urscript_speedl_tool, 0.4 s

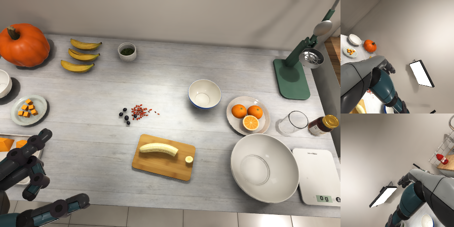R 382 186 126, -82 6 57, 57 2 82, 119, tips 21 -14 152, 30 130 154, 6 130 155. L -164 326 55, 76 5 64, 64 -16 -75, 83, tips 21 14 152, 22 -126 154, 8 -54 93. Camera 818, 4 91 42, 100 -4 0

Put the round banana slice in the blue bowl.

speedl(in_tool([-0.001, 0.003, 0.002, 0.00, 0.00, 0.01]), a=5) # right
rq_move(0) # right
set_thumb([0.000, 0.000, 0.000]) # right
set_index([0.000, 0.000, 0.000]) # right
set_middle([0.000, 0.000, 0.000]) # right
speedl(in_tool([0.001, 0.000, 0.001, 0.00, -0.01, 0.00]), a=5) # left
rq_move(76) # left
set_thumb([0.000, 0.000, 0.000]) # left
set_index([0.000, 0.000, 0.000]) # left
set_middle([0.000, 0.000, 0.000]) # left
